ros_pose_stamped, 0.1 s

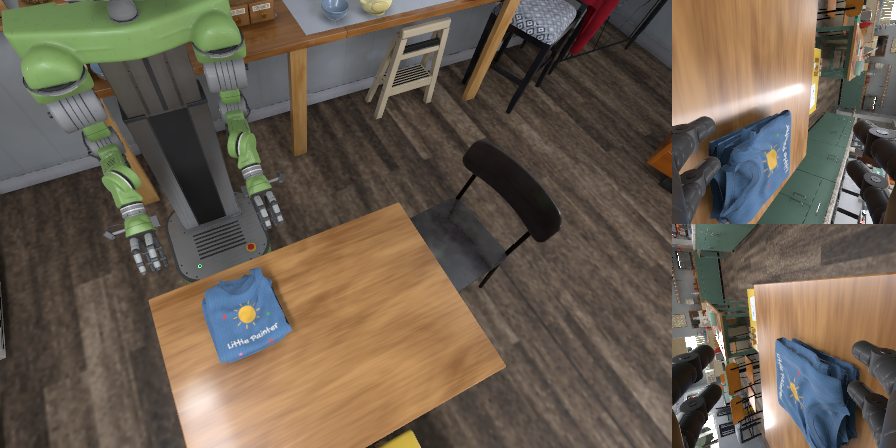R 462 -169 191, 88 0 -47, -47 -1 -88, 109, tips 18 -63 147, 18 62 147, -18 62 147, -18 -62 147. L 459 177 192, 88 1 -47, 47 1 88, 110, tips 19 63 147, 18 -63 147, -18 -62 147, -18 62 147. Base. Camera 1040 46 1205, -43 26 -86, 42 90 6
right_pose: {position: {x: 0.4617, y: -0.1690, z: 0.1911}, orientation: {x: -0.610, y: 0.605, z: -0.363, w: 0.362}}
right_gripper: {position: 0.1092}
right_thumb: {thumb_x: 0.0183, thumb_y: -0.0629, thumb_z: 0.1466}
right_index: {index_x: 0.0184, index_y: 0.0623, index_z: 0.1470}
right_middle: {middle_x: -0.0184, middle_y: 0.0624, middle_z: 0.1469}
right_ring: {ring_x: -0.0184, ring_y: -0.0623, ring_z: 0.1469}
left_pose: {position: {x: 0.4587, y: 0.1771, z: 0.1923}, orientation: {x: 0.603, y: 0.610, z: 0.365, w: 0.363}}
left_gripper: {position: 0.1096}
left_thumb: {thumb_x: 0.0187, thumb_y: 0.0627, thumb_z: 0.1468}
left_index: {index_x: 0.0184, index_y: -0.0629, index_z: 0.1470}
left_middle: {middle_x: -0.0184, middle_y: -0.0624, middle_z: 0.1470}
left_ring: {ring_x: -0.0184, ring_y: 0.0624, ring_z: 0.1469}
base: {forward: 0.0000, left: 0.0000, turn_left: 0.000}

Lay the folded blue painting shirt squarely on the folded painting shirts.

right_pose: {position: {x: 0.4556, y: -0.1691, z: 0.1963}, orientation: {x: -0.607, y: 0.602, z: -0.367, w: 0.366}}
right_gripper: {position: 0.1179}
right_thumb: {thumb_x: 0.0183, thumb_y: -0.0664, thumb_z: 0.1466}
right_index: {index_x: 0.0184, index_y: 0.0664, index_z: 0.1470}
right_middle: {middle_x: -0.0184, middle_y: 0.0660, middle_z: 0.1469}
right_ring: {ring_x: -0.0184, ring_y: -0.0653, ring_z: 0.1468}
left_pose: {position: {x: 0.4523, y: 0.1762, z: 0.1970}, orientation: {x: 0.600, y: 0.608, z: 0.368, w: 0.367}}
left_gripper: {position: 0.1182}
left_thumb: {thumb_x: 0.0188, thumb_y: 0.0663, thumb_z: 0.1468}
left_index: {index_x: 0.0184, index_y: -0.0665, index_z: 0.1470}
left_middle: {middle_x: -0.0184, middle_y: -0.0666, middle_z: 0.1470}
left_ring: {ring_x: -0.0184, ring_y: 0.0666, ring_z: 0.1469}
base: {forward: 0.0000, left: 0.0001, turn_left: 0.000}
